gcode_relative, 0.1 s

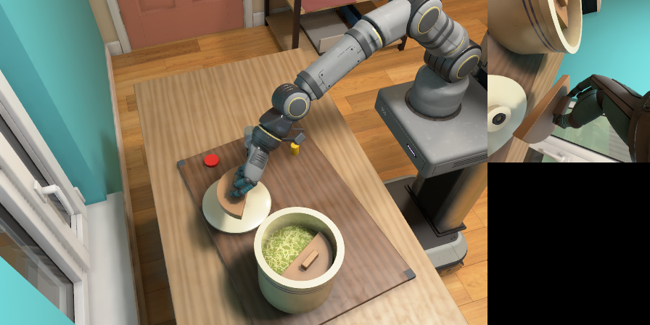R 669 165 982, 53 -27 -80, 44 90 0, 26, tips 13 13 105, 12 64 105, 5 38 53. Base. Camera 770 701 1742, -14 -61 -78, -96 28 -5

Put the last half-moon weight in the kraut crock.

G91 G1 X-5.5 Y18.1 Z8.0 A-0.2 B0.0 C-4.1 S10.5
